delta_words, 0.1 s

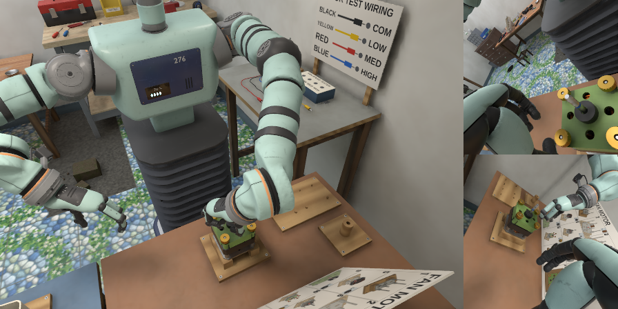R -275 452 323, 0 100 0, 100 0 -8, 65, tips 12 1 104, 20 78 105, 5 79 105. L -41 508 341, 0 100 -1, 90 -1 -44, 17, tips 14 -19 91, 14 -60 91, 6 -36 62. Base. Camera 664, -3 66 75, 100 5 0

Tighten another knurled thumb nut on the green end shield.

R right 1 away 1 tipaway 0 open 1t500500500i500501500m500500500 L right 8 up 15 away 22 ccw 14t500500500i500499500m500500500 B500500500
